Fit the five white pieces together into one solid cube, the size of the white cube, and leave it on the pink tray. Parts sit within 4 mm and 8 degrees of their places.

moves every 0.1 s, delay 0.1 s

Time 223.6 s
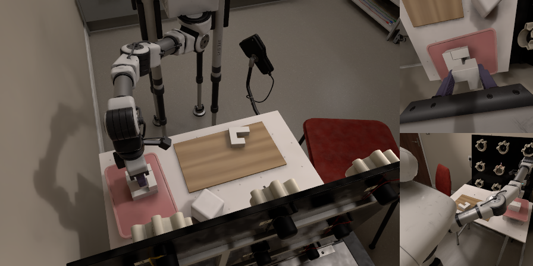C554 R460680342501600501537501407051e453649428

R495525500
R501525505
R502520506
R502511504
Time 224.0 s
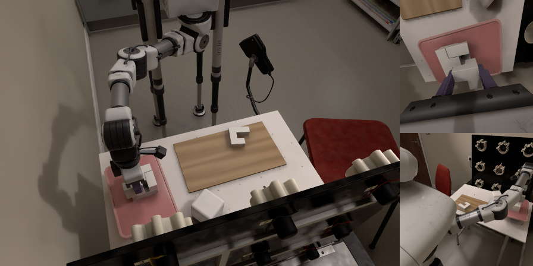C554 R458689342500600500537500407051e449653429

R502505501
R501501500
hold
hold
R502503504
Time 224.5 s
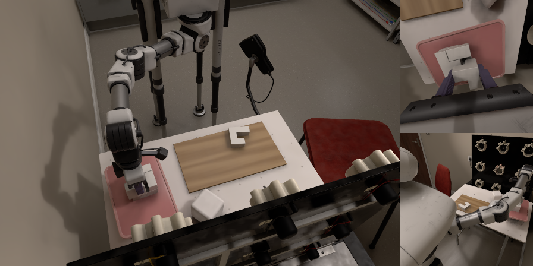C554 R458691343500600500537500407051e447655430

R504506507
R504508507
R503507505500499499500
R501505504
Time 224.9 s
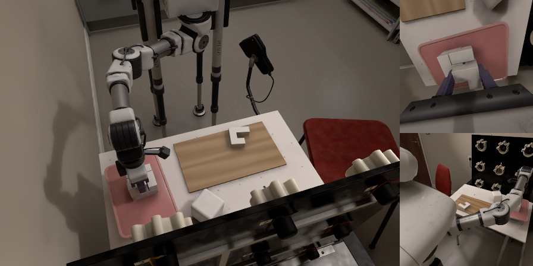C554 R460694345500600500537500407051e445656431

R501502502
hold
hold
R500500500
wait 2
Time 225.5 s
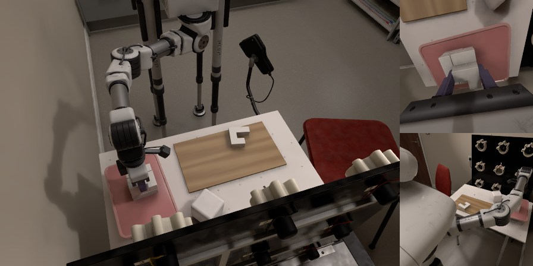C554 R460694346500600500538500408051e443656432

hold
R500501500500500500510
hold
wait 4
R500497500
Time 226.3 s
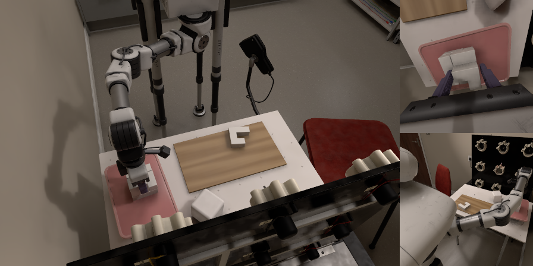C554 R460694346500600500538500408061e443656432

R500491500
R501481500
R501470500
R505466503
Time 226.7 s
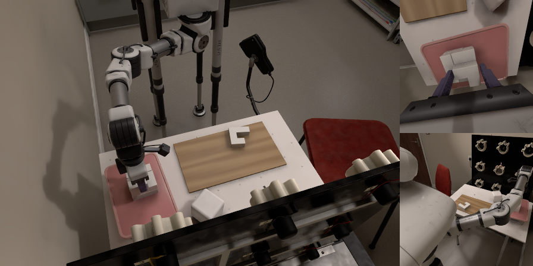C554 R460691346500600500538500408061e444655432

R512472509500502500500
R522482516500503500500
R533492525500504500500
R541499532500504500531
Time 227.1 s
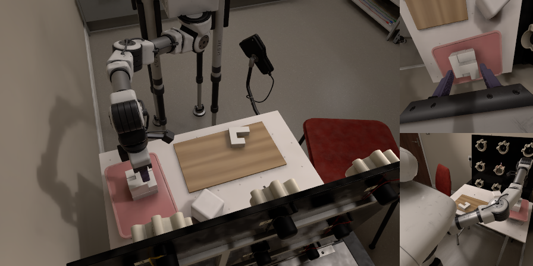C554 R465680349500600500536500407061e445649433

R545504535501505500500
R546507535501505500500
R547510535501505499500
R546513535500505499500
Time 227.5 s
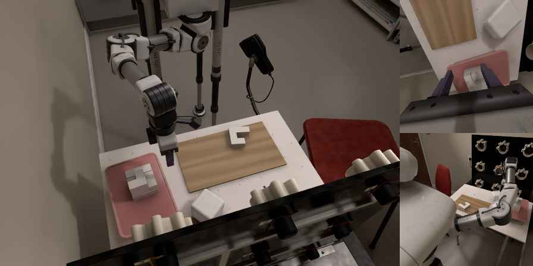C554 R482680362499600500530500405071e440648438

R545515534501505499500
R545517534501505499500
R545517534501505499500
R545517534500505500500
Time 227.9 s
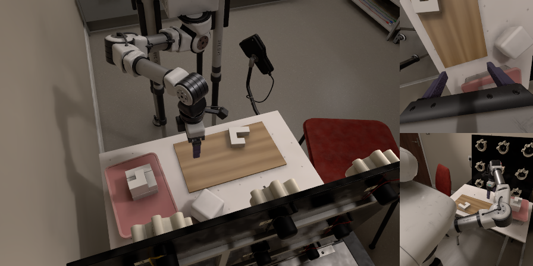C554 R500686376500600500523500403092e439648439

R545517534500505500500
R544517534501505499500
R544517534501505499500
R543518533501504500500
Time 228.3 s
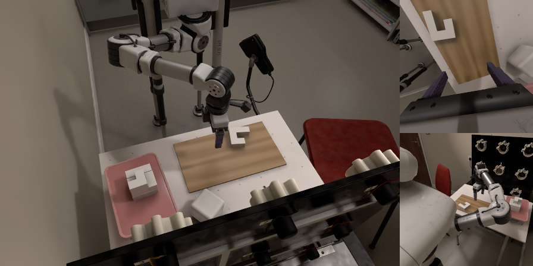C554 R518693390500600499516500401092e442648436

R542521532500504500500
R536525527500504499500
R527532520500503499500
R517534513
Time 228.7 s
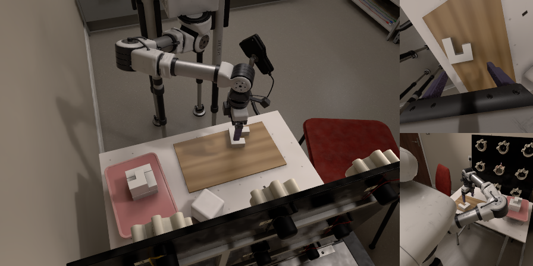C554 R535702402500600500510500401092e450647431

R508528507
R503518503
R500509501
R500504500500501500500
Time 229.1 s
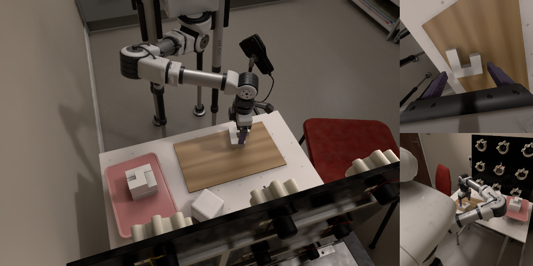C554 R540713406500600500509500400092e452651428

hold
hold
hold
R500504500
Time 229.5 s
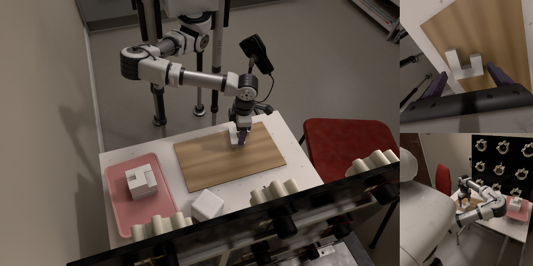C554 R540714406500600500508500400092e452652427

R500510500
R500517500
R500520500
R500518500
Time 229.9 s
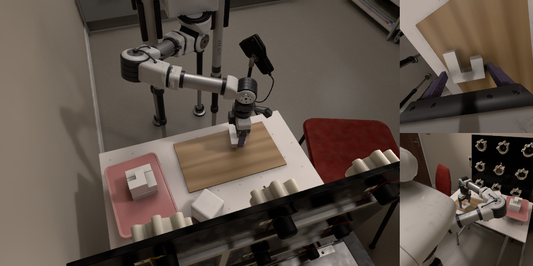C554 R540719406500600500508500400092e452653427

R500513500
R500507500
hold
hold
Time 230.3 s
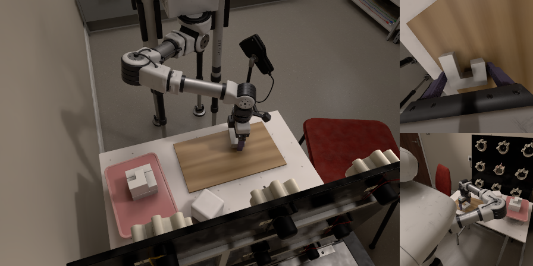C554 R540723406500600500508500400092e452656426

R500500500500501500474
hold
hold
hold
hold
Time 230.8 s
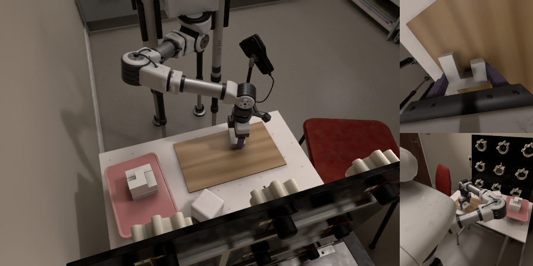C554 R540723406500600500507500400078e452656426

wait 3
R500492500
R500482500
R500469499
R500460499
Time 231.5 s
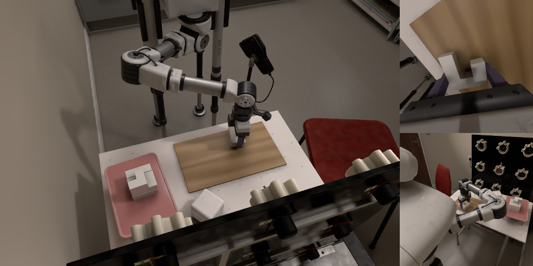C554 R540720406500600500507500400078e452654427

R500454499
R500453499
R499453499
R497453497501501501500
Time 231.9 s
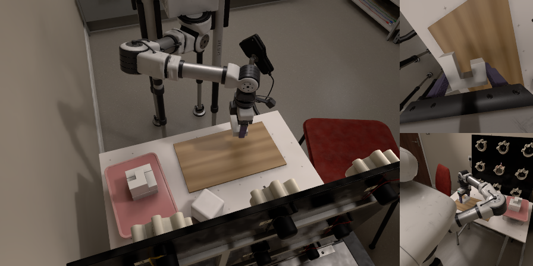C554 R540703406501600500507500400078e452647429

R491456493501504501500
R484460488500508500500
R473470482500512500500
R464480476500516500500
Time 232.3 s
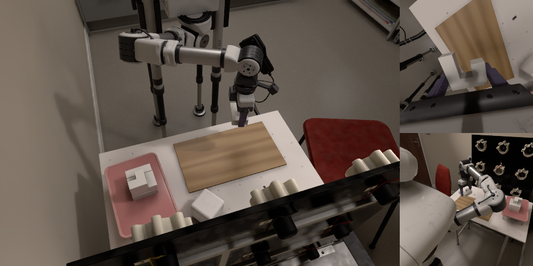C554 R537685403500600500502500400078e452639433

R458491472500518501500
R455497470500520501500
R455500469500520501500
R454500469500520500500
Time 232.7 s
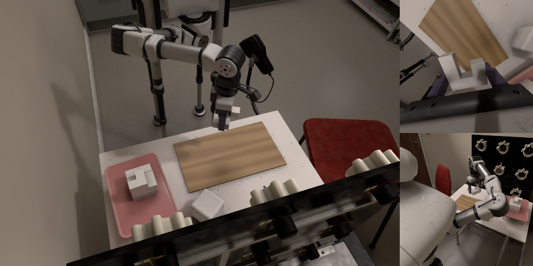C554 R520679393500600501478501403078e445638439

R454500470499520500500
R454500470499520501500
R455500470500520501500
R455500469500520501500
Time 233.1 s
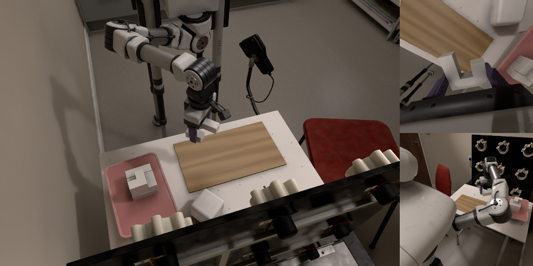C554 R502679381500600500451501413078e440639443

R454500469499520500500
R454500469499520500500
R455500469499520501500
R455501470500520501500
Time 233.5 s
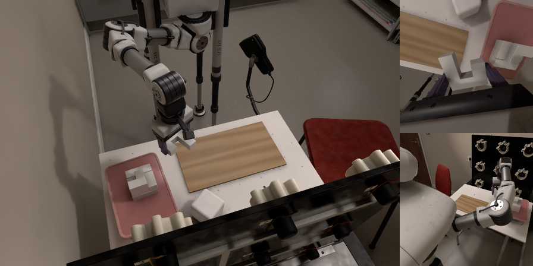C554 R483679368501600500428501430078e438640444

R456501471500519501500
R458501472500518501500
R467504477499515501500
R476508483499511501500
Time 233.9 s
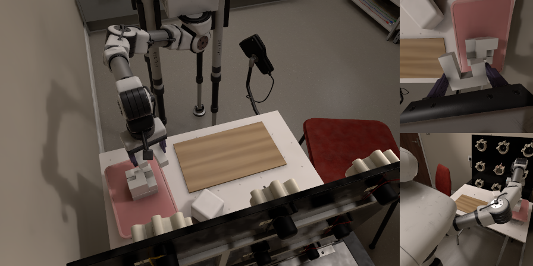C554 R465679356500600501412501452078e441642440

R487511490499506500500
R495513495
R499510499
R500505500
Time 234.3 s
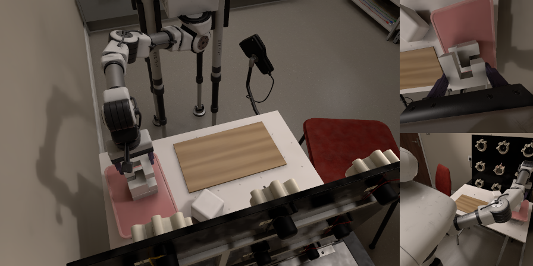C554 R458683351500600500407500462078e442645438

hold
hold
hold
R501500500500501501500
R502502501499501503500
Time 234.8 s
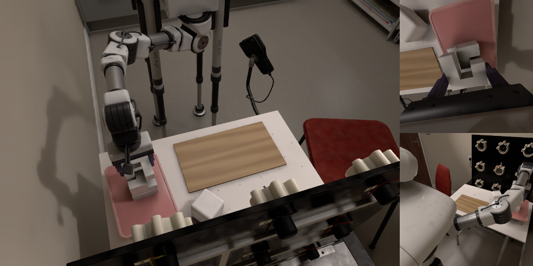C554 R458685351500600500408500462078e441645438

R502504501498501505500
R501505501498501505500
R500506501498500505500
R500506501
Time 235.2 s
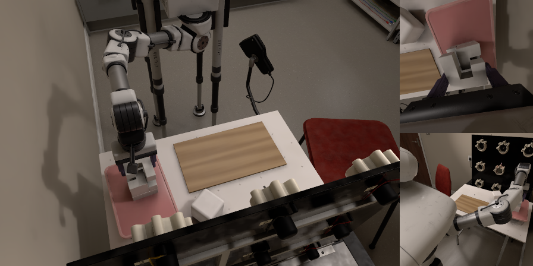C554 R459686352494600498407494464078e441644439

R501505500499500502500
R500503499
R498501499
R497502499
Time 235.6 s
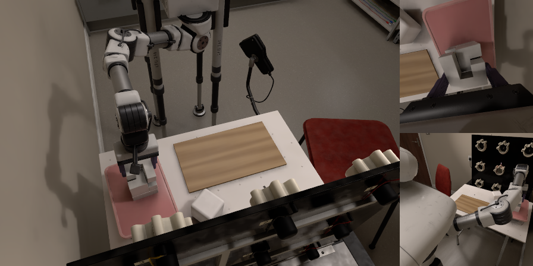C554 R459688352491600496407490464078e440644440

R498503500501500499500
R500503500501500498500
R501502500502500496500
R500503500502500494500
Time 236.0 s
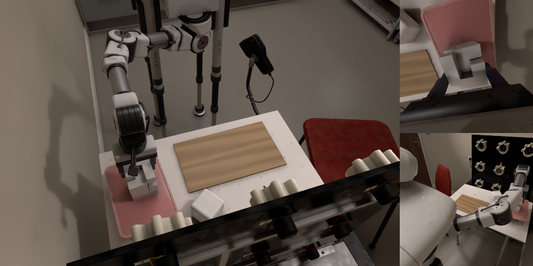C554 R458689352493600497407493463078e440645439

R500504499502500494500
R500505499502500496500
R501505499501500498500
R501506499
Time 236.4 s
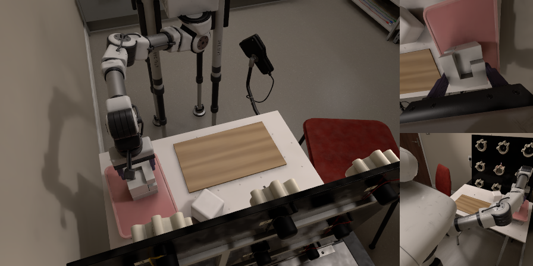C554 R458691351500600501407500463078e440648438

R501506500
R501506500
R501506500
R500506500
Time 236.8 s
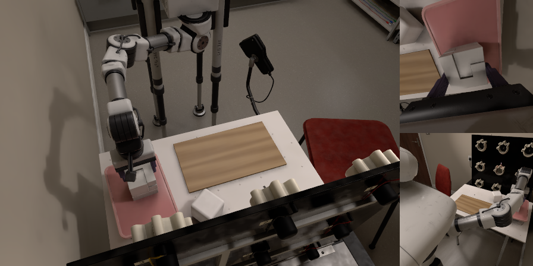C554 R458693351500600500407500463078e440649438

R500504500
hold
hold
R500500500500500500500
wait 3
R500500500500500500510
hold
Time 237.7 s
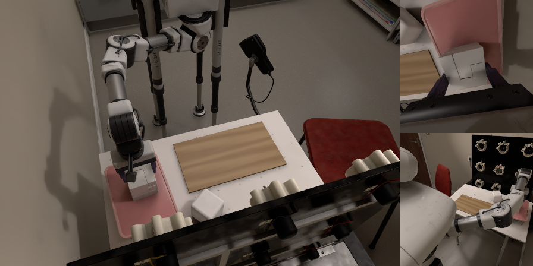C554 R459694351501600500407501463078e439649438

hold
hold
hold
R500496500
R500489499
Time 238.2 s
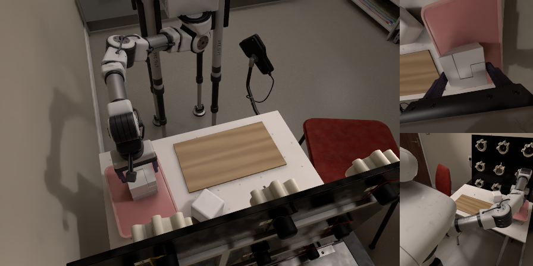C554 R459694351501600500407501463088e439649438

R500478499500500501500
R500470500
R500466500
R499468500
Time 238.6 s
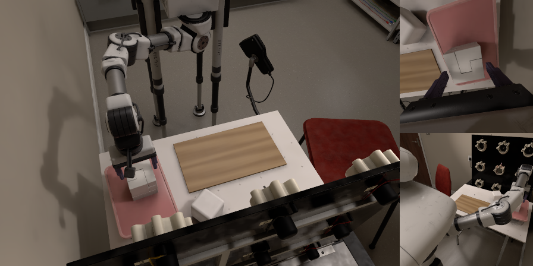C554 R459686351500600500407500463088e441646438

R500475499
R500484500
R500492500
R500497500
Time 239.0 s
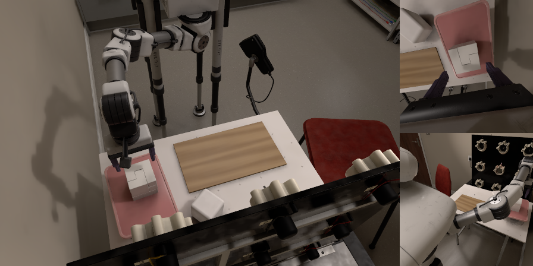C554 R458676351500600500407500463088e445642437

hold
hold
hold
hold
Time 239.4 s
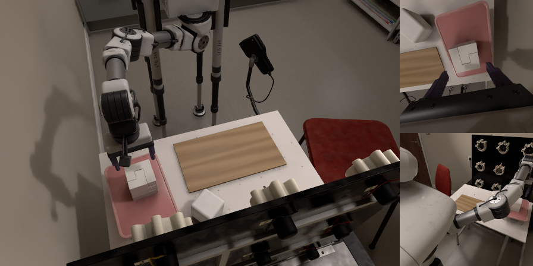C554 R458675351500600500407500463088e445641437

hold
hold
hold
hold
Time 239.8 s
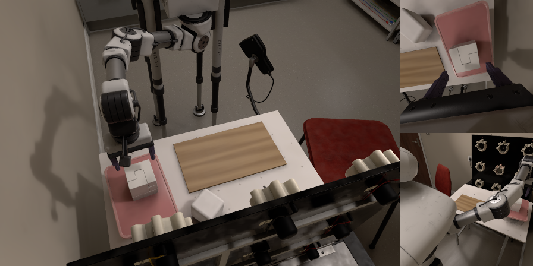C554 R458675351500600500407500463088e445641437

done
